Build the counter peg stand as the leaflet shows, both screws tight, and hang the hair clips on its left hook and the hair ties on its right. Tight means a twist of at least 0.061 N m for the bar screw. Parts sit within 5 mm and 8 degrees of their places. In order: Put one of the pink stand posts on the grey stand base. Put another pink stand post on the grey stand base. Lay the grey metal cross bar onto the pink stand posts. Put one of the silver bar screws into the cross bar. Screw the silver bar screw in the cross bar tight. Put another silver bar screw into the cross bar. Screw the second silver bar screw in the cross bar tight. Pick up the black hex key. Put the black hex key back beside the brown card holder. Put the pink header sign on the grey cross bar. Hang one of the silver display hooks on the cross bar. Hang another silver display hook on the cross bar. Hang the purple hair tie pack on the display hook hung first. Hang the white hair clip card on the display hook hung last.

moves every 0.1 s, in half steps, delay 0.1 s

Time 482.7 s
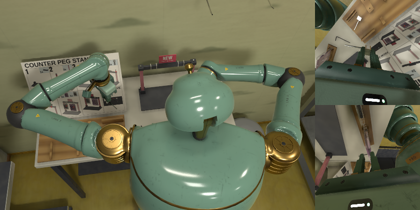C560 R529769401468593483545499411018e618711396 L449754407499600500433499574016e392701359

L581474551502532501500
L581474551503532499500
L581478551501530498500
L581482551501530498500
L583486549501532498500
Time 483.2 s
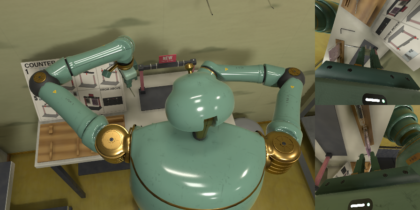C560 R529769401468593483545499411018e618711396 L470747421499600500457500590016e407695383

L582490545503530499500
L583494543502526501500
L585496542502520501500
L587498542501516498500
L589500543501512498500
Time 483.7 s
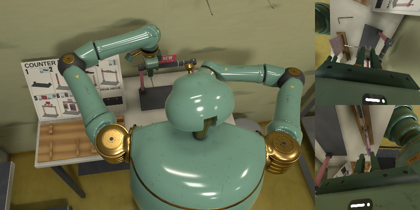C560 R529769401468593483545499411018e618711396 L494745433498600500480500598016e427693401

L589500538503510499500
L589500536503510499500
L591502531
L589506530
L566508542
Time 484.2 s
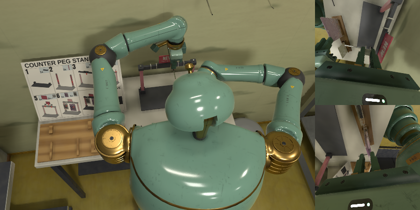C560 R529769401468593483545499411018e618711396 L518746442499600500488500599016e452694410

L538510552
L513516546
L500518534
L494512519
hold
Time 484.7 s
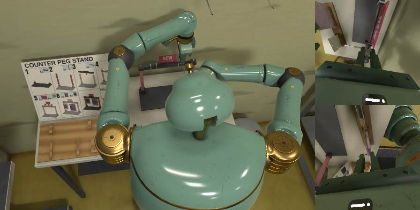C560 R529769401468593483545499411018e618711396 L526750453499600500488500599016e468697411

hold
hold
hold
L497500501
L495498503
L495500503
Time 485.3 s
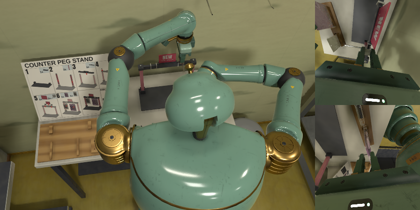C560 R529769401467593483545499411018e618711396 L526750453499600500488499599016e467698411

L497500503
L499498504
L499498502
hold
hold
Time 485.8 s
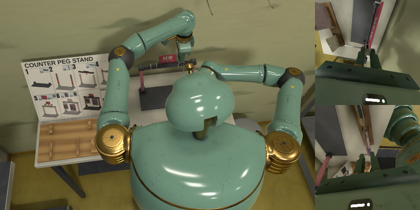C560 R529769401467593483545499411018e618711396 L525750454499600500488499599016e468698411

hold
L501500498
L501502498
L501502498
L501502498
L501502498
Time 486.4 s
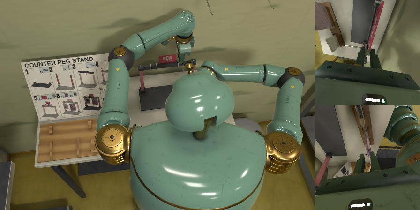C560 R529769401468593483545499411018e618711396 L525750454499600501488499599016e468698411

L501502498
L501502498
L500504500
L500504500
L500506500
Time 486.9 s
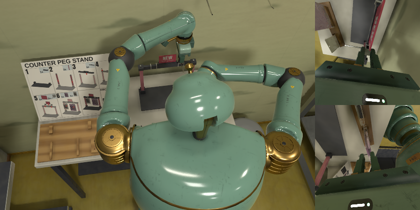C560 R529769401468593483545499411018e618711396 L525751454499600501488499599016e468699411

L501506498
L499508497
L498508499
L500508500
L500508500
